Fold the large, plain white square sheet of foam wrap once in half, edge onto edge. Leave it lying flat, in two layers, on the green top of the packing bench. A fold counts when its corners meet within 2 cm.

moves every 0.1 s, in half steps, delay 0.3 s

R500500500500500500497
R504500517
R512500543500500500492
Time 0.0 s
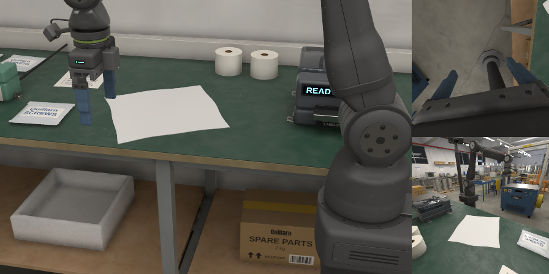C529 R446615482500600500521500598110

R521502573
R525502592500500500495
R527502603500498500500
R530504608500498500495
R528506604
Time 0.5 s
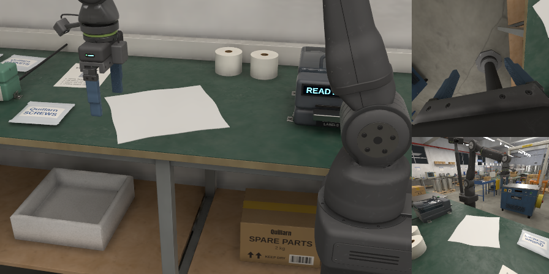C529 R450615496500600500521500598097

R528506607500500500495
R528508604
R529510606502500499495
R528510604
R528510604500498500495
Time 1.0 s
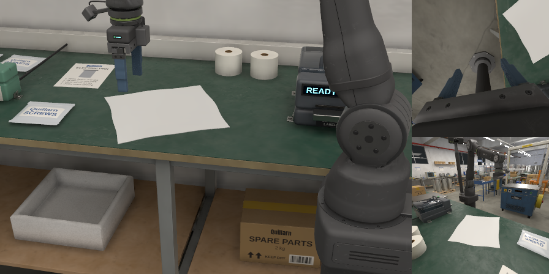C529 R459616525500600499520501598087

R530514603
R530514608500500500494
R529516606
R529518606502498499495
R528520604
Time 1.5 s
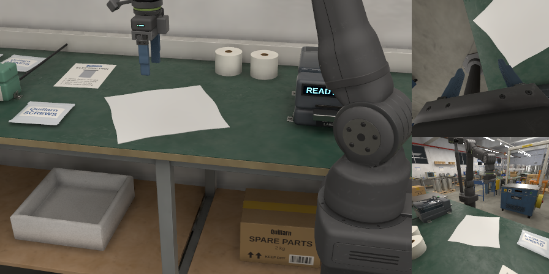C529 R467619554500600498520502598071

R528520604501500502494
R528522604501500502500
R527524603500500500494
R527526600
R531530605500498500493
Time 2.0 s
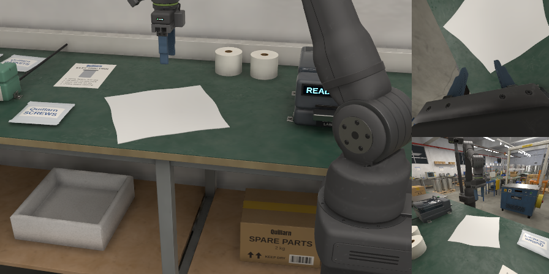C529 R475625583499600498519502598060

R527530600
R526534601
R525540600
R527544596
R525550592500498500500
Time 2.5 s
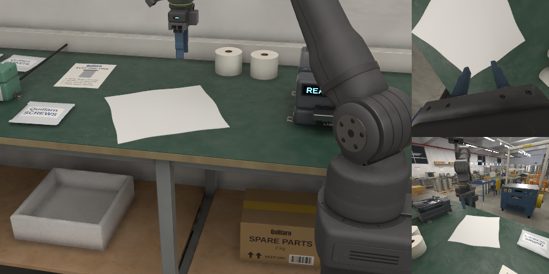C529 R483633611499600497518503598047

R526558591
R521566580
R518574568
R512572545500498500500
R507560524
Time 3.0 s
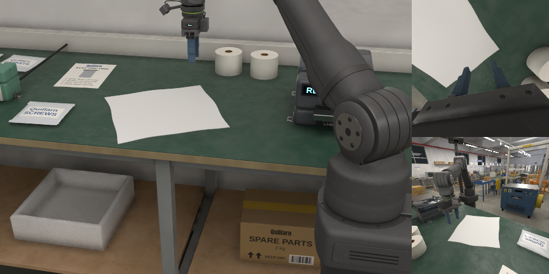C529 R490648635500600497517503599047

R501538509
R501516502
R500502500
hold
hold
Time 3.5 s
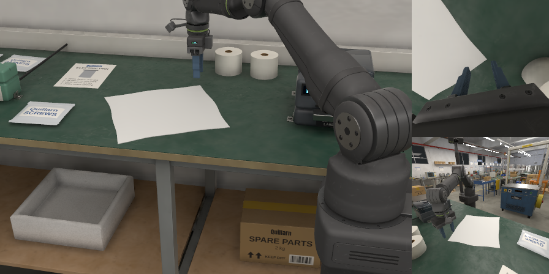C529 R492661642500600496516504599047

R500512500
R503532501
R503544501
R503540501
R501530502
R500520500
R500512500
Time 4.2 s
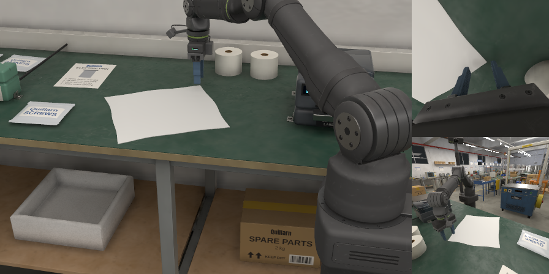C529 R492668642500600496516504599047

hold
hold
R499506496500500500489
R500506493500500500482
R498506489
R498506489497500499475
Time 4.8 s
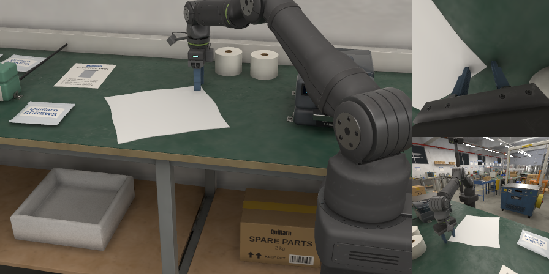C529 R492671642500600497516503599047

R499506496
R501506494498500501493
R500506493
R501506494500500500493
R500506493
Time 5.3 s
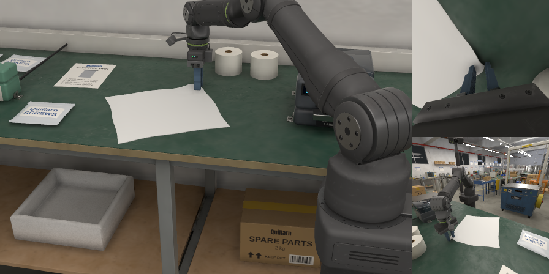C529 R492671640499600496516504599015

R500506493
hold
hold
hold
R499506496499500498495
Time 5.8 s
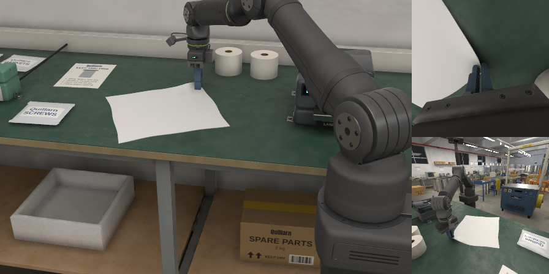C529 R492671639499600496516504599006

hold
hold
R501506497498500501500
hold
hold
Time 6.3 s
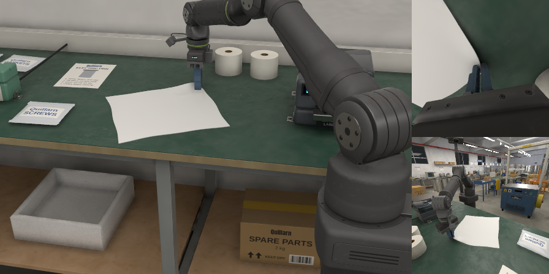C529 R492671639500600496516504599006

R499502496
R498496494496500501500
R498488494
R498478497497498499500
R495462493500494500500
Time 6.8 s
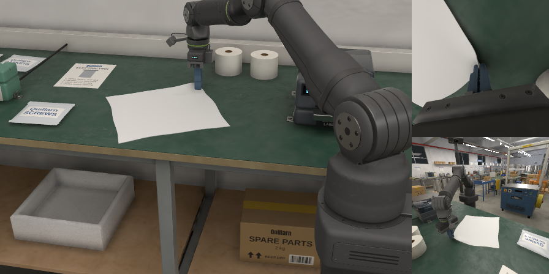C529 R492670638499600494516506599002

R497446488502490499500
R499430477504488499500
R500420464509484499500
R503418452512480499500
R508422441514476500500
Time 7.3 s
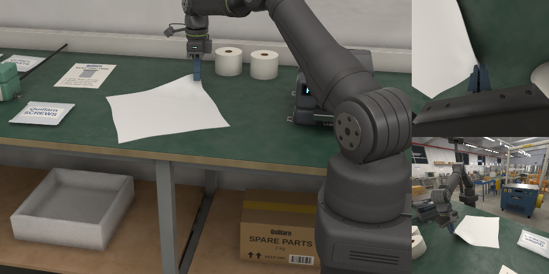C529 R491659635499600495510505599002

R514434432516476501500
R517442423517474500500
R521458420518474502500
R521472418519474504500
R523484424517476503500
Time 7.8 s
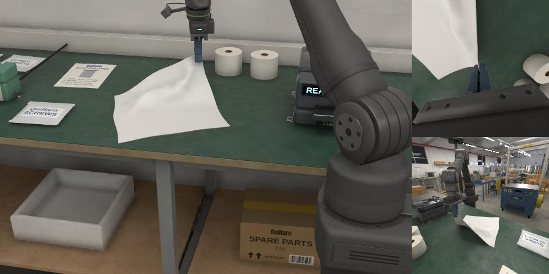C529 R494639618499600510488490599002

R520496438514480503500
R513502459508486502500
R505502482
hold
hold
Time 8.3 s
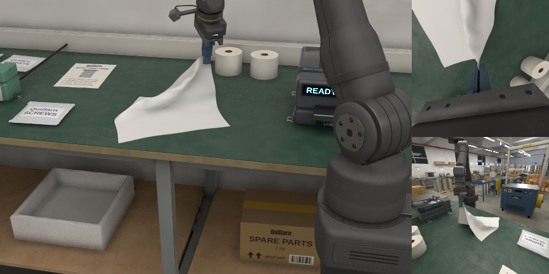C529 R499635600493597523469476592002

hold
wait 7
R506506481505492504500
R515516458511484505500
R522532444515476507500
R525552441515472507500
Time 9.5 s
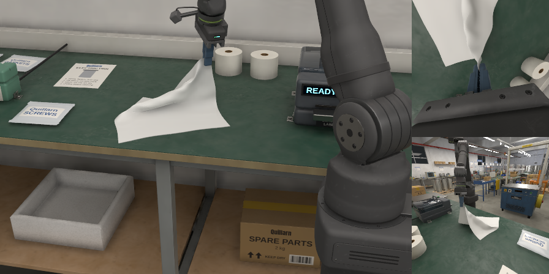C529 R499636598491597524467475591002

R527566447515474507500
R523576455512478506500
R521584466508480504500
R517578479505484504500
R512564489504488502500
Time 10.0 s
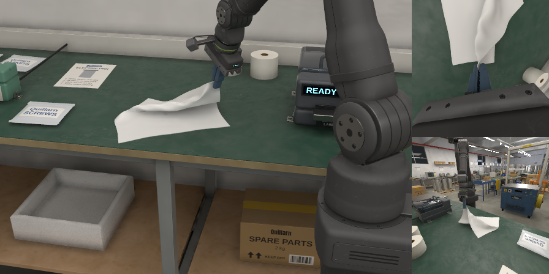C529 R505651584479592533450461577002

R508548494503492501500
R506536498
R503524501500498500528
R500508500
R500498500
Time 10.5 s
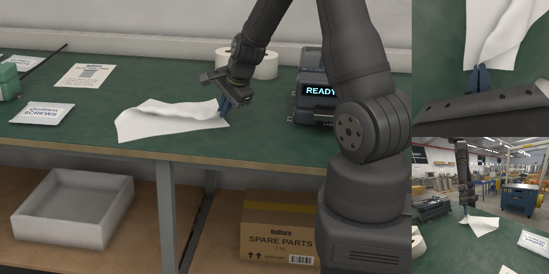C529 R508667581474591533444458571002

hold
hold
hold
hold
hold
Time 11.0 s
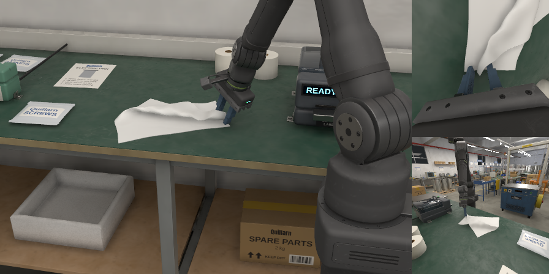C529 R508668581474591533443458571030

hold
R502486496
R504470492498500501503
R501458494494502499500
R493452500491506494507
R468446517486510490500
R443446537483512490503
R426456551483510490500
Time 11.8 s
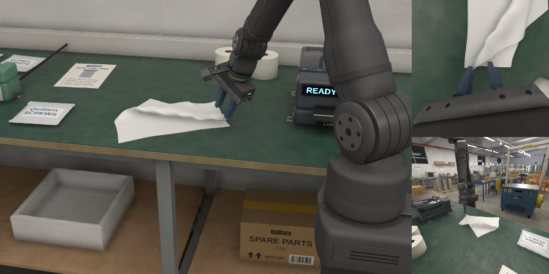C529 R508660580476592530444461573037

R418468557484510491500
R415480560487510492500
R415486560488508494505
R415494560488508494500
R414498562488508494500
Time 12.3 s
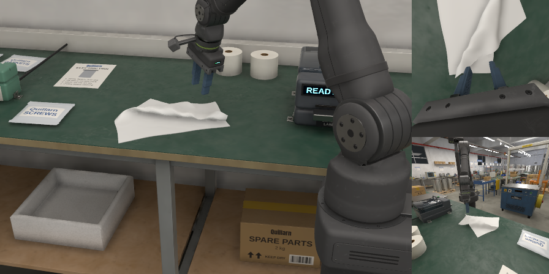C529 R489649593487597518449478583040

R410506564488508494500
R414512562488510494500
R422522556487510492500
R437530546487510492500
R459534528488508494500
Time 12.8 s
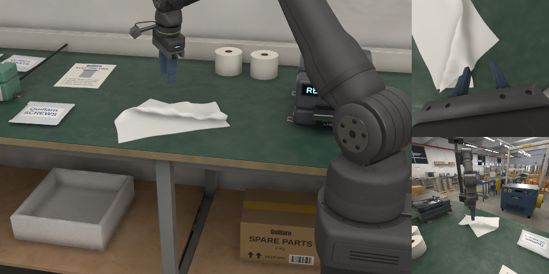C529 R466649610495600507455492589045

R479530515491506497500
R491518508494504499500
R498506504
hold
hold
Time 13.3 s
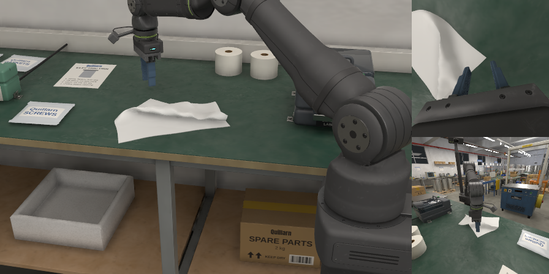C529 R456657617501600496461504592045

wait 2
R502516499500508500500
R503534501500518500500
R506544501500518500500
R506546501500516500500
R504540499500512500500
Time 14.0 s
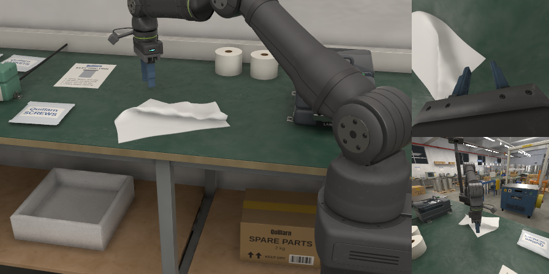C529 R456660617501600497465503594045

R502532499500510500500
R500522500
R500518500500502500491
R501510497
R503506493500500500484
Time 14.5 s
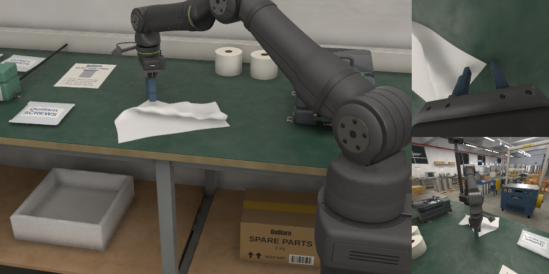C529 R457670617500600496477504597045

R503506491499500498500
R502506489499500498477
R501506494
R501506494500500500493
R502506492497500499500
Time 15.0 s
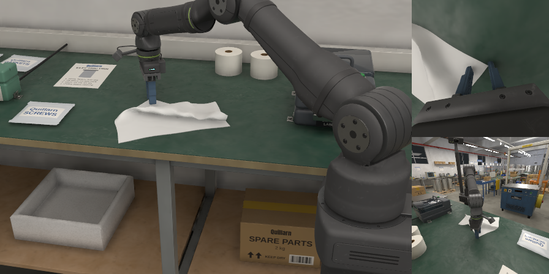C529 R457671616501600496478504597022

R501506494497500499494
R502506492500500500500
R501506494500500500497
R501506494500500500500
hold
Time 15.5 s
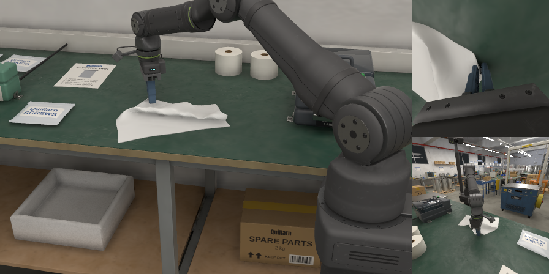C529 R458671615501600495478505597008

hold
hold
hold
hold
hold
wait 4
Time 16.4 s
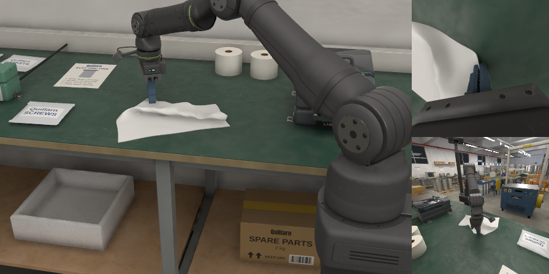C529 R458671614501600496478504597002

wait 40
R501504497
R501500494497500499500
R503492493494500499500
R501482494
R501470497499504498500
R500454493503508501500
R500438486506512501500
R497426471511518502500
R492424457516522501500
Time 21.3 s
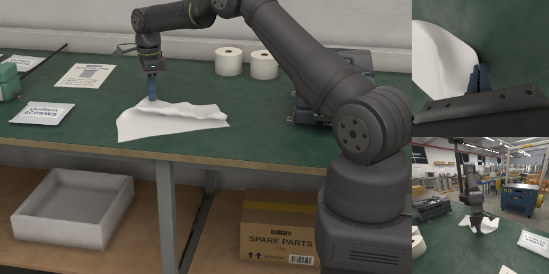C529 R458666613501600494480506598002

R490428444520524501500
R486446434523524501500
R486460430524526500500
R486476430523526499500
R483486426522524497500
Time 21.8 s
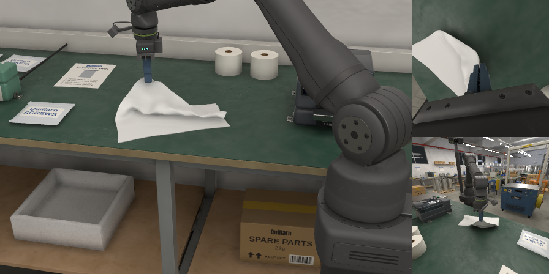C529 R456647602500600508499492600002

R483496429522522497500
R484506438519520496500
R488510450517518496500
R494506473
hold
